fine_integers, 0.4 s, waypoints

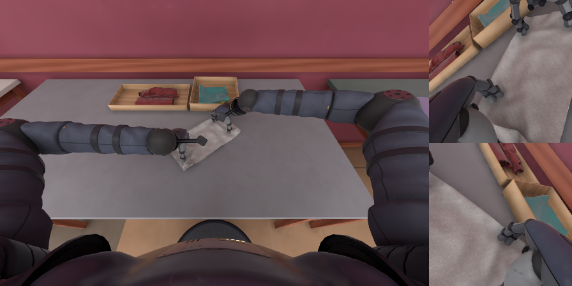R 579 -34 15, 1 0 -100, 77 64 1, 79, tips 15 0 124, 24 94 125, 6 94 125, -10 40 66, -21 39 59. L 447 124 16, 1 0 -100, -100 -3 -1, 80, tips 16 1 124, 24 -94 125, 6 -94 126, -10 -41 66, -21 -39 60. Base. Head 0 54. Camera 122 0 507, 58 0 -81, 0 -100 0
57867,-3363,1510,13387,28354,125,7927,1457,-31,12413,2405,9376,12536,641,9416,12501,-984,4046,6587,-2112,3950,5909,44705,12361,1586,-22487,21858,-164,7951,1550,60,12433,2406,-9369,12544,599,-9414,12581,-974,-4060,6595,-2132,-3896,5957,0,0,0,13,9479

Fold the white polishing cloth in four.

58864,-861,1510,10626,29511,121,7884,1497,122,12427,2404,9392,12534,633,9424,12492,-988,4058,6564,-2158,3959,5828,43105,12159,1386,-24447,19621,-70,7899,1451,60,12433,2404,-9385,12541,649,-9412,12532,-979,-4062,6559,-2098,-3940,5909,3,1,0,8,9480
